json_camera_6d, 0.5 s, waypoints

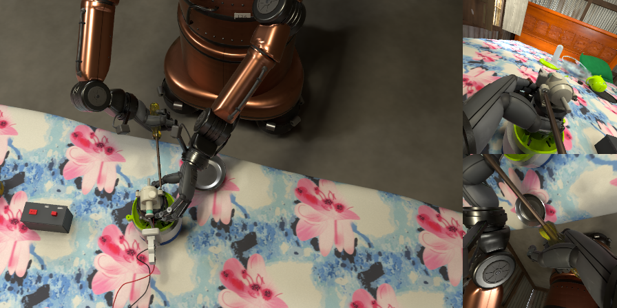R -121 -80 1275, 99 -8 9, -4 46 89, 0, tips 29 46 96, 17 34 55, 5 33 55, -7 29 51. L -170 109 1216, -87 47 14, -37 -83 42, 56, tips 13 -4 105, 18 -72 106, 3 -72 105, -11 -75 102. Camera 1273, 1 -45 -89
{"right": {"position": [-0.121, -0.080, 1.275], "rotation": [0.116, 0.884, -0.452, -0.044, 0.459, 0.887], "gripper": 0.000, "thumb": [0.029, 0.046, 0.096], "index": [0.017, 0.034, 0.055], "middle": [0.005, 0.033, 0.055], "ring": [-0.007, 0.029, 0.051]}, "left": {"position": [-0.170, 0.109, 1.216], "rotation": [-0.315, -0.315, -0.895, -0.372, -0.826, 0.422], "gripper": 0.056, "thumb": [0.013, -0.004, 0.105], "index": [0.018, -0.072, 0.106], "middle": [0.003, -0.072, 0.105], "ring": [-0.011, -0.075, 0.102]}}

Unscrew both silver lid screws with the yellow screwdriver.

{"right": {"position": [-0.123, -0.073, 1.287], "rotation": [0.121, 0.886, -0.447, -0.307, 0.462, 0.832], "gripper": 0.000, "thumb": [0.029, 0.048, 0.096], "index": [0.018, 0.036, 0.050], "middle": [0.006, 0.035, 0.049], "ring": [-0.008, 0.033, 0.048]}, "left": {"position": [-0.171, 0.108, 1.217], "rotation": [-0.314, -0.314, -0.896, -0.371, -0.828, 0.420], "gripper": 0.041, "thumb": [0.015, -0.036, 0.100], "index": [0.017, -0.051, 0.103], "middle": [0.004, -0.061, 0.103], "ring": [-0.011, -0.071, 0.102]}}
